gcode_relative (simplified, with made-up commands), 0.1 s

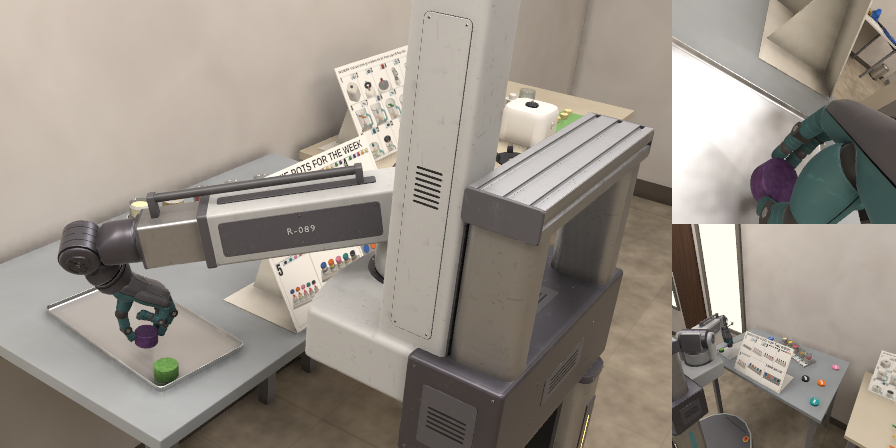R 448 244 53, 0 0 -100, -34 -94 0, 36, tips 15 20 122, 24 70 123, 7 71 123, -8 28 67, -16 31 58. Base. Camera -549 1120 914, 51 -74 -44, -80 -59 6

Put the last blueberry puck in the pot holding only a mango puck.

G91 G1 X18.3 Y-7.6 Z10.3 A0.0 B0.0 C0.0 S20.3
M100 (thumb) 0.1 1.2 -0.1
M100 (middle) -0.9 -1.4 0.2
